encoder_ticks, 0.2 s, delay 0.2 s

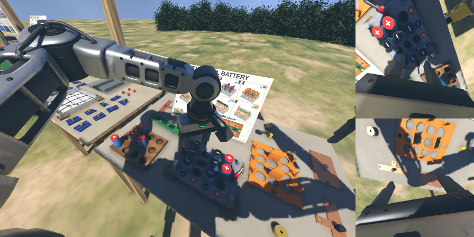R joints 128 79 -121 107 -82 94 -71, 380 -401 182, 0 0 -100, 99 12 0, 110. L joints 105 17 -102 107 102 -79 113, 366 9 144, 0 -1 -100, -45 89 0, 50. Torso joints 429. Base. Head 12 41. Camera 123 17 461, 74 16 -65, 21 -98 0
3499,2949,672,3268,1117,3114,1245,110,3245,2246,886,3264,3209,1155,3339,50,429,0,0,2048,2183,2512

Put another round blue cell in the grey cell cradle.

3500,2948,673,3268,1118,3116,1245,110,3269,2444,857,3336,3204,1133,3211,50,428,0,0,2048,2183,2512
